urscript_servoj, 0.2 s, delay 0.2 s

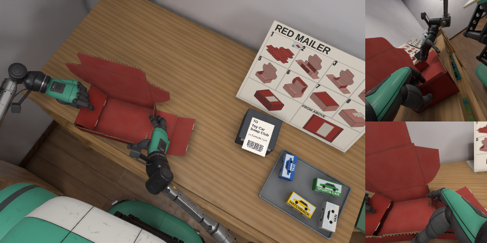R joints 36 19 -70 115 -6 -60 108, 409 158 60, 12 75 -65, 99 -15 1, 96, tips 15 -15 122, 21 108 123, 0 117 122, -13 110 121, -28 104 102. L joints 2 53 14 87 113 -90 -87, 403 374 54, 10 -37 -92, -20 90 -38, 9, tips 15 -35 124, 16 -74 125, 6 -44 66, -10 -40 63, -21 -40 57. Torso joints 226. Base. Camera 200 -77 960, 31 13 -94, 43 -90 2
servoj([0.6270, 0.3368, -1.2140, 2.0112, -0.1039, -1.0486, 1.8877]) # right
rq_move(0) # right
set_thumb([0.015, -0.015, 0.122]) # right
set_index([0.021, 0.108, 0.123]) # right
set_middle([0.000, 0.117, 0.122]) # right
set_ring([-0.013, 0.110, 0.121]) # right
set_little([-0.028, 0.104, 0.102]) # right
servoj([0.0342, 0.9298, 0.2498, 1.5222, 1.9638, -1.5638, -1.5154]) # left
rq_move(230) # left
set_thumb([0.015, -0.035, 0.124]) # left
set_index([0.016, -0.074, 0.125]) # left
set_middle([0.006, -0.044, 0.066]) # left
set_ring([-0.010, -0.040, 0.063]) # left
set_little([-0.021, -0.040, 0.057]) # left
set_torso([0.226])
set_base([0.000, 0.000, 0.0000])

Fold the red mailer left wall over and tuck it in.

servoj([0.6399, 0.3357, -1.2043, 1.9812, -0.0598, -1.0030, 1.8765]) # right
rq_move(1) # right
set_thumb([0.015, -0.020, 0.119]) # right
set_index([0.006, 0.124, 0.108]) # right
set_middle([0.015, 0.081, 0.122]) # right
set_ring([-0.013, 0.115, 0.118]) # right
set_little([-0.028, 0.110, 0.098]) # right
servoj([0.0622, 0.8957, 0.2580, 1.4652, 2.0422, -1.6301, -1.5354]) # left
rq_move(255) # left
set_thumb([0.015, -0.034, 0.124]) # left
set_index([0.016, -0.075, 0.125]) # left
set_middle([0.006, -0.044, 0.067]) # left
set_ring([-0.010, -0.040, 0.064]) # left
set_base([0.000, 0.000, 0.0001])
